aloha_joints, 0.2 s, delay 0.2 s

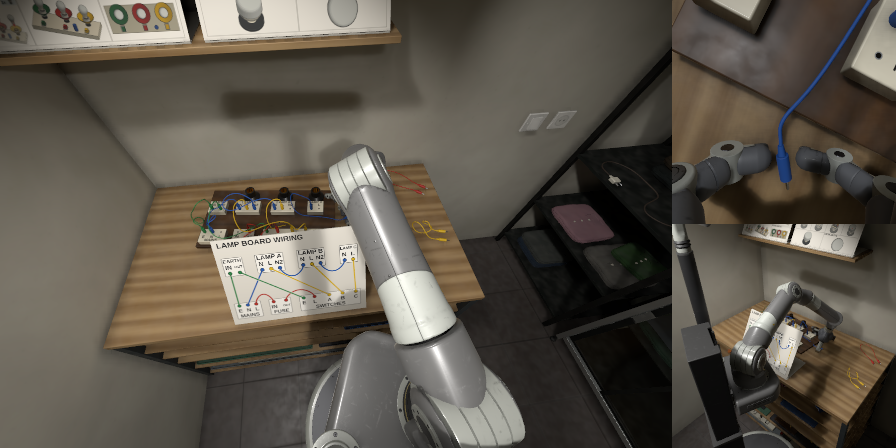R joints -41 68 -31 74 37 69 -70, 628 314 10, -15 24 -96, 77 64 4, 21, tips 0 -24 158, 30 123 159, 0 21 160, -30 123 159. Torso joints 837. Base. Head 16 55. Camera 9 177 875, 55 16 -82, 27 -96 0
[-0.708, 1.195, -0.541, 1.290, 0.647, 1.205, -1.215, 0.14, 0.000, -0.024, 0.158, 0.030, 0.123, 0.159, 0.000, 0.021, 0.160, -0.030, 0.123, 0.159, 0.837, 0.000, 0.000, 0.000, 0.276, 0.961]

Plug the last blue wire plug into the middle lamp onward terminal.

[-0.704, 1.203, -0.538, 1.285, 0.651, 1.200, -1.216, 0.14, 0.000, -0.023, 0.158, 0.030, 0.125, 0.157, 0.000, 0.022, 0.160, -0.030, 0.125, 0.157, 0.837, 0.000, 0.000, 0.000, 0.274, 0.961]
